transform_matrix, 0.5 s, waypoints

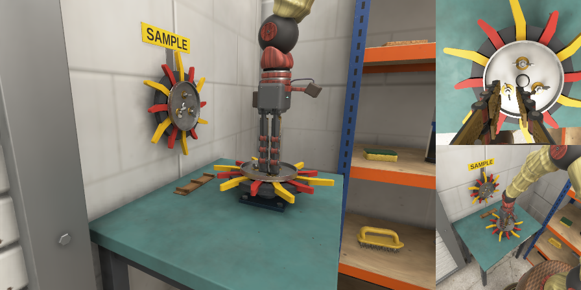R 523 -162 106, 0 0 -100, -11 -99 0, 26. Base. Camera 430 372 260, 39 -90 -21, -92 -39 0
matrix: 0.994 -0.105 0.001 0.523 -0.105 -0.994 -0.002 -0.162 0.001 0.002 -1.000 0.106; gripper: 0.026
base: 0.000 0.000 0.000

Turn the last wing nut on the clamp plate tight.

matrix: 0.994 0.106 -0.001 0.523 0.106 -0.994 -0.001 -0.163 -0.001 0.001 -1.000 0.099
